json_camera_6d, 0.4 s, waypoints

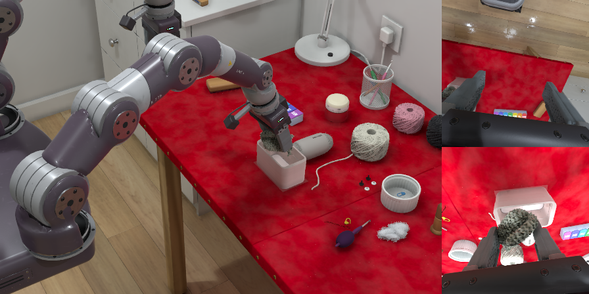R 134 -20 1728, 29 60 74, -58 -51 63, 53. L -134 -200 1701, 1 78 63, -51 -54 67, 94. Camera 1958, -1 -78 -63
{"right": {"position": [0.134, -0.020, 1.728], "rotation": [-0.760, 0.615, -0.207, -0.583, -0.507, 0.635], "gripper": 0.053}, "left": {"position": [-0.134, -0.200, 1.701], "rotation": [-0.858, 0.327, -0.395, -0.513, -0.538, 0.669], "gripper": 0.094}}

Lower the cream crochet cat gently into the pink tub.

{"right": {"position": [0.126, -0.033, 1.745], "rotation": [-0.805, 0.572, -0.158, -0.511, -0.535, 0.672], "gripper": 0.052}, "left": {"position": [-0.134, -0.200, 1.701], "rotation": [-0.858, 0.328, -0.395, -0.513, -0.538, 0.669], "gripper": 0.094}}
